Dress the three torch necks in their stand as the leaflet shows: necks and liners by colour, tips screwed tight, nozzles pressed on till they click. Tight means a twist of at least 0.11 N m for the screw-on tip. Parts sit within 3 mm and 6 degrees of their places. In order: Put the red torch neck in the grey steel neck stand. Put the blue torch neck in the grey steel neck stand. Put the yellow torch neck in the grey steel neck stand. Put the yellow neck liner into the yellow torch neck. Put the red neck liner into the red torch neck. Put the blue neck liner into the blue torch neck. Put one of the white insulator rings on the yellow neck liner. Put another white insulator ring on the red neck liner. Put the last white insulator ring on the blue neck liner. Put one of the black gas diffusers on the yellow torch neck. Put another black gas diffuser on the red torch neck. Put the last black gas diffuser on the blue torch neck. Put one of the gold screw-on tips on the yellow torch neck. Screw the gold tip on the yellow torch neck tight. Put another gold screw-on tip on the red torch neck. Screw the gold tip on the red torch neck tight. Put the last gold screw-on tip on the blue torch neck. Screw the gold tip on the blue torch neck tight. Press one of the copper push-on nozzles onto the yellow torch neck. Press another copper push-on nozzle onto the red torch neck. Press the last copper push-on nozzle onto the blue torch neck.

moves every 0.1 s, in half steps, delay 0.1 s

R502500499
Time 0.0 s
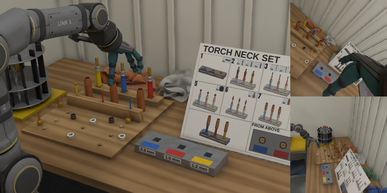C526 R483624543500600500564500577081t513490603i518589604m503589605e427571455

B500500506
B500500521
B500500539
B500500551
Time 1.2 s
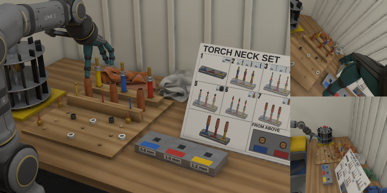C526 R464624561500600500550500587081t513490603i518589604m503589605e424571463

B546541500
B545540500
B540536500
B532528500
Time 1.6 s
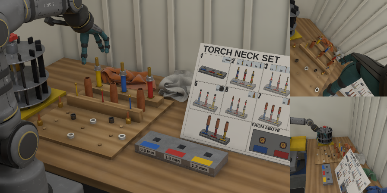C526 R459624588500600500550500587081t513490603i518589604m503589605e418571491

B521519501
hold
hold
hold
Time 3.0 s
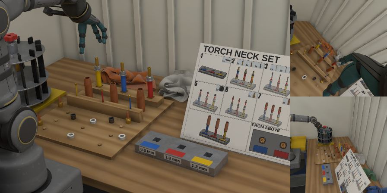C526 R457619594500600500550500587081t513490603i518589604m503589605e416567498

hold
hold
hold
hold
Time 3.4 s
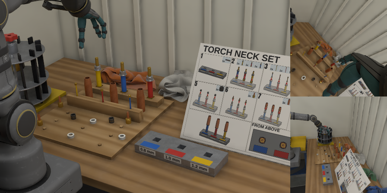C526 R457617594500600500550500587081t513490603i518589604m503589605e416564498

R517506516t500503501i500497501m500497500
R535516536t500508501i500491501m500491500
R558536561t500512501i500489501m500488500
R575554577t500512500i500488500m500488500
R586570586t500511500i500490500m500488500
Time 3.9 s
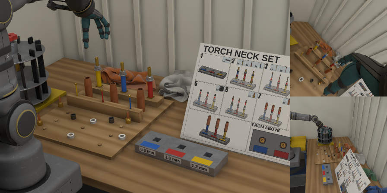C526 R462619600500600500550500587068t513499605i518579606m503580605e421564507

R592576591t500511500i500489500m500488500
R592580593t500512500i500489500m500488500
R592582593t500506500i500498500m500499500
R592584593t501519497i500490499m500495499
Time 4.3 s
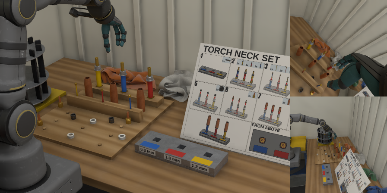C526 R475630613500600499550501587041t513512605i518566606m503566605e431569523

R592584591t500502500i500497500m500497500
R589582589t500506499i500493499m500495499
R584576585t500495501i500501500m500498500
R571566569
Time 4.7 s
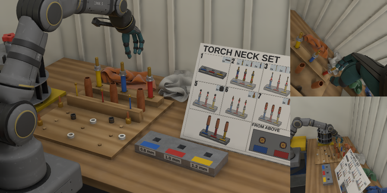C526 R489643627500600499550501587029t513520604i518561605m504563605e442581539

R554552553
R534532534t500498500
R519516517
hold
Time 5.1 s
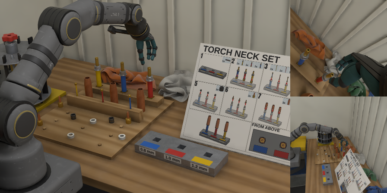C526 R497651636500600499550501587033t513516604i518562605m504562605e447591545

hold
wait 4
R502496499
hold
hold
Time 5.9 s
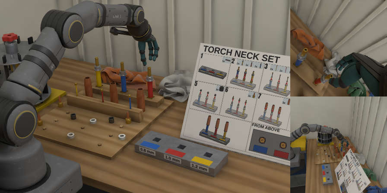C526 R497651636500600500550500587034t513516604i518562605m504562605e447591546

hold
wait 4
R501524498
R503548495
R502570493500502500500
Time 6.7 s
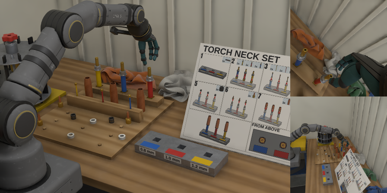C526 R498652636500600500550500587034t513516604i518562605m504562605e447592546

R501578496
R501568498
R499554498
R501534498
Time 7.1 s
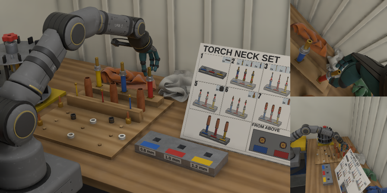C526 R498663636500600500551500586034t513516604i518562605m504562605e448594547

hold
hold
hold
hold
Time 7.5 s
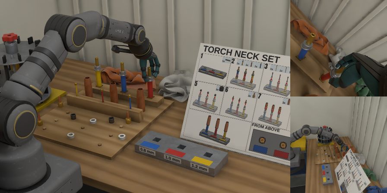C526 R498666635500600500551500586034t513516604i518562605m504562605e448595547

Rt500506500i500495500m500495501
R500498500t500507501i501496501
Rt500508501i501496501m500495500
Rt501508500i501495500m500493499
Rt501510499i500493499m500493498
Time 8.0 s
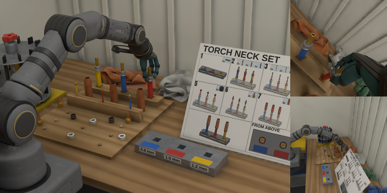C526 R498666635500600500551500586024t513522605i518559606m504558606e448595547

Rt501513498i500493499m500494499
Rt500513497i499493499m500493498
Rt499514497i499493499
Ri499493498
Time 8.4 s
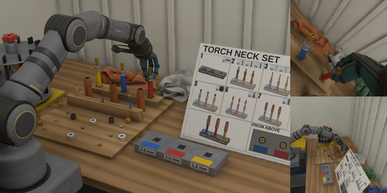C526 R498666635500600500551500586015t514527605i519554606m503554606e448595548

Rt498514496
hold
hold
R502484499
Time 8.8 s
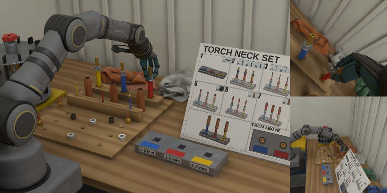C526 R498666635500600500551500586015t512527606i518554606m503554606e448595547

R503464497
R507440479
R512426455
R522436417
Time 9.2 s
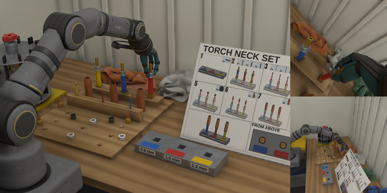C526 R498660633500600500551500586014t511527606i518554606m503555606e448591545

R532456383
R540478360499502502500
R543490349
R542500345
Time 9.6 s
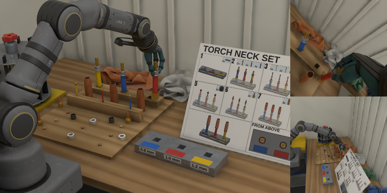C526 R504655615500600500551500586014t511527605i518554606m503555606e448580532

R541502343500504500500
R541506343
R543506343500504500500
R543508343
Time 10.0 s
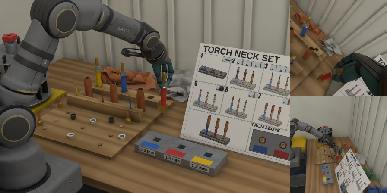C526 R510655591500600501553499585014t510527605i518554606m503555606e449574518

R544508345498502501500
R541510349498502501500
R539510358
R533508381
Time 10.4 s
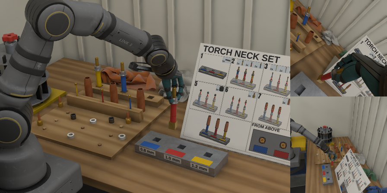C526 R517657568500600500554500584014t510527605i518554606m503555606e448571506

R526506406
R516504439
hold
R503500489500502500500
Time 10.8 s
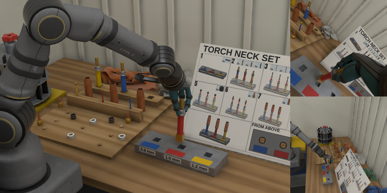C526 R520658556500600500554500584014t510527605i518554606m503555606e448571502

hold
hold
hold
hold
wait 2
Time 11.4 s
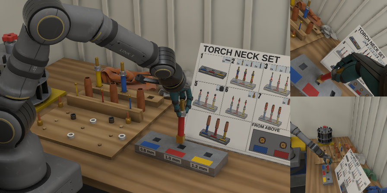C526 R520658556500600500554500584014t510527605i518554606m503555606e448571502

hold
R500500500
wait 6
R502498499500504500500
R502500499500510500500
R503500497500518500500
R503502497500524500500
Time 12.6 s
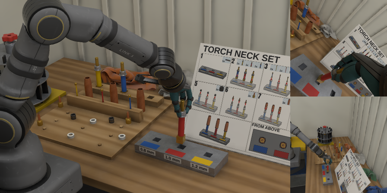C526 R520658555500600500558500582014t510527605i518554606m503555606e448571502

R503502497500522500500
R502508499
R502512499
R500514500
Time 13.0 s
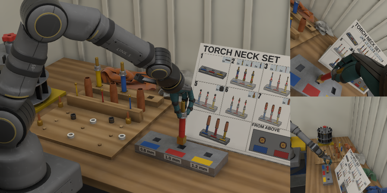C526 R520659555500600500565500576014t510527605i518553606m503555606e447570503

R500514500
R500514500
R500516500
R500516500
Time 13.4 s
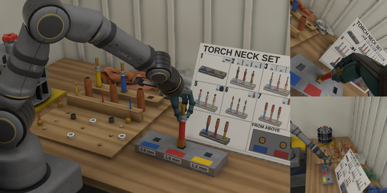C526 R520661555500600500565500576014t510527605i518553606m503555606e448571503

R498516501
R498514501
R496514501
R496512501
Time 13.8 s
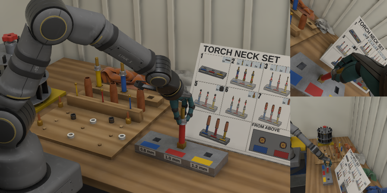C526 R520664555500600500565500576014t510527605i518554606m503555606e449572503

R496514501
R498514501
R498512501
hold
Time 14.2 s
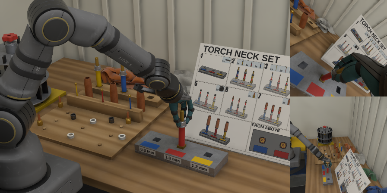C526 R520666555500600500565500576014t510527605i518554606m503555606e451572502

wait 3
R500500500t500507498i500497499m500496498
R500496500t500501500i500499500m500499500
R500482500t500499500i500501500m500501500
R499462504t500499500i500502500m500502500
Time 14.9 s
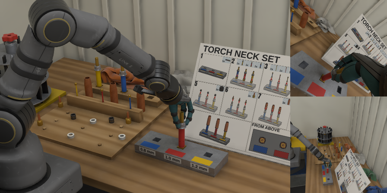C526 R519667555500600500565500576016t510526606i519554606m503555606e451572502

R492438517t500498500i500503500m500503500
R483424536500498500500t500497500i500503500m500503500
R467430569498496501500t501491499i500507500m500507500
R452448603498492501500t502490499i499508500m501508500
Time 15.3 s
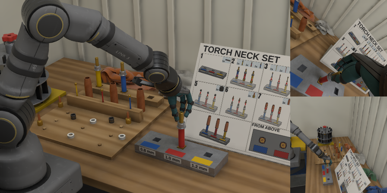C526 R519660557500600500565500576020t510524606i519557606m503558606e446570504

R440468627500490500500t502493499i499505499m501504499
R432480637501488502500m501500499
R432486642500486500500
R430490644500484500500m500499500
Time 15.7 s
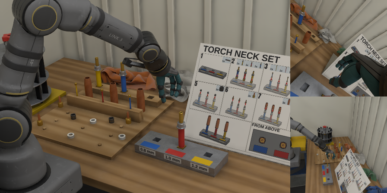C526 R509653576500600500561500579035t512516605i518563605m504564605e442569512

R432494644500480500500
R432496644500478500500
R432496642502478499500
R430496642502478499500
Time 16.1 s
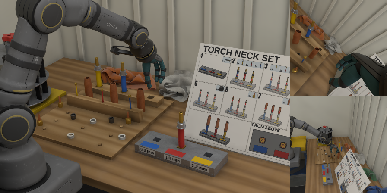C526 R500652595500600499554501584035t512516605i518563605m504563605e442571518

R430496642502478499500
R430498644500480500500
R430498644500482500500
R432500642500484500500
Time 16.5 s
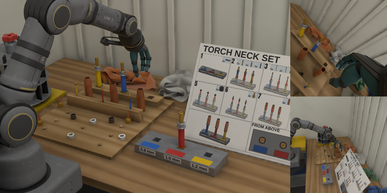C526 R490651617500600499544501590035t512516605i518563605m504563605e444576529

R432498637502486499500
R437500630502488499500
R446500611
R458500587502494499500
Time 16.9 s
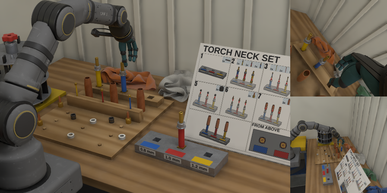C526 R478651640500600499536501593035t512516605i518563605m504563605e443589546

R473500553
hold
R496498509
hold
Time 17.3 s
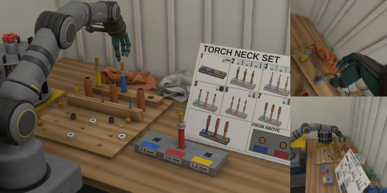C526 R474651649500600499534501594035t512516605i518563605m504563605e441594551

hold
hold
hold
hold
hold
R501498498
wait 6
R502524499
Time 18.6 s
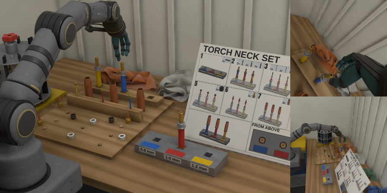C526 R474651649500600500534500594035t512516605i518563605m504563605e441594550

R502548499
R504570499
R502574499
R502566499
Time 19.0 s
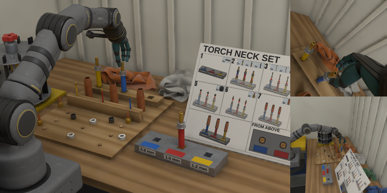C526 R474659649500600499534501594035t512516605i518563605m504563605e442596552

R501552498
R501532498
hold
hold
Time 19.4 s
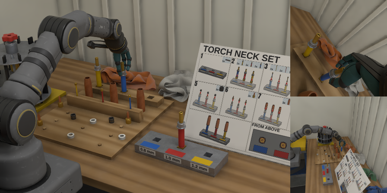C526 R474666649500600500534500594035t512516605i518563605m504563605e443597552

hold
R500500500
hold
Rt501507500i500496501m500495500
Rt501509500i501496501m499496501
Rt501509500m499494500
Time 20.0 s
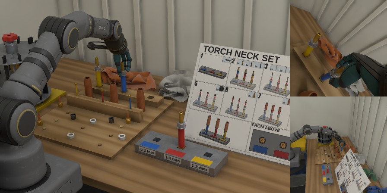C526 R474666649500600500534500594030t513518605i518561605m504561605e443598553

Rt501509500i501495500m500494499
Rt501509499i500494499m500493498
Rt501510499i500494500m500493499
Rt501512497i500494499m500494498
